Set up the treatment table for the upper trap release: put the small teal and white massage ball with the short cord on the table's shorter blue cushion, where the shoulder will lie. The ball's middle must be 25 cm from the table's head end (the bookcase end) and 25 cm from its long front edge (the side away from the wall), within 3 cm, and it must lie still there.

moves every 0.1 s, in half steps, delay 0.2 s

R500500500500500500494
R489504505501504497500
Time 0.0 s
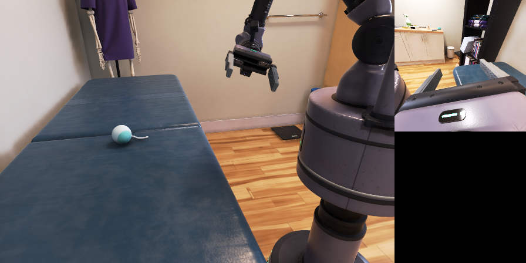C526 R534540402487523404405470506110e571453448

R472508513504510495500
R456514520506518491504
R443520529509524487500
R431524534511528484500
R425526538511530484500
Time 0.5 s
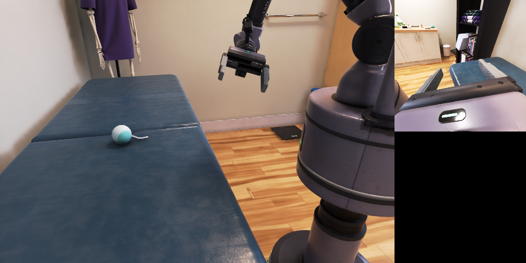C526 R527543405479527406404475514104e571453448

R423526539512532485500
R423528539514532484500
R425526538513534483500
R424526541513534483500
R424528541514534484500
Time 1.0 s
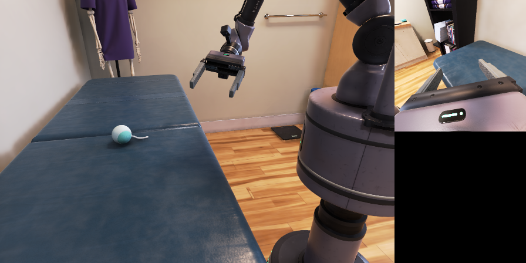C526 R507550415461540417408487537104e569455448

R426530540514534484500
R426530540514534484500
R427528541514532484500
R427528541514532484500
R428530540514534484500
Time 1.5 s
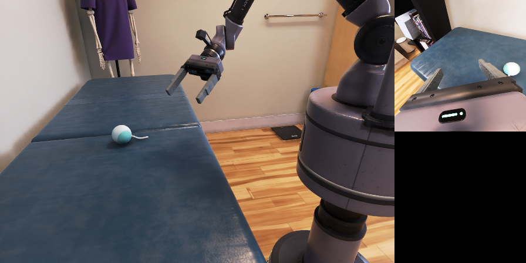C526 R486558425447556436421496561104e565456446

R428532540513534483500
R428532540514534484500
R428534540514532484500
R432534538514532484500
R432534538514534484500
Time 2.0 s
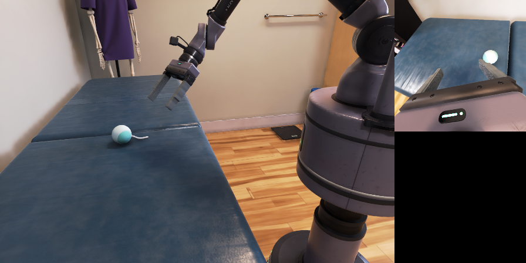C526 R466567436442570458441499580104e558461442

R431534536514534484500
R432538535514532484500
R434540534514532484500
R439540531513530487500
R448540526511526488500
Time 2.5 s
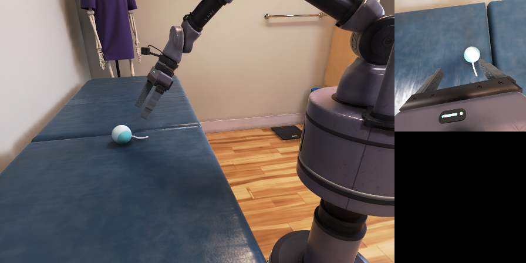C526 R448577445447583482465498594104e548472439

R461536520511522491500
R474532512510518494500
R486520504507512496500
R494508502
hold
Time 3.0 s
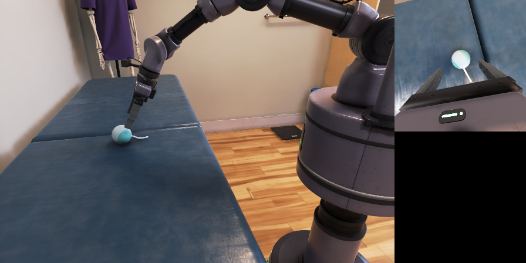C526 R437587450454589499484493598104e538489435

hold
R481526503
R462554503
R459568502
R463562502499500503480
